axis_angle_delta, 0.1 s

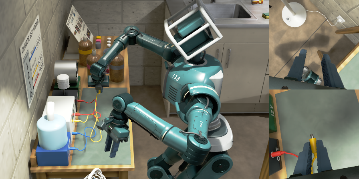R 474 -293 117, -1 -50 -86, -100 1 0, 11. L 405 384 251, 23 13 -97, 49 -87 0, 30. Base. Camera 378 1468 1162, -5 -86 -51, -100 4 2

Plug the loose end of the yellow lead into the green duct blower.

right position: 0.8 -2.9 -0.2; rotation: 0.00 0.01 1.00 16.9; gripper: 0.0
left position: 0.0 0.0 0.0
base: 0.0 0.0 0.0
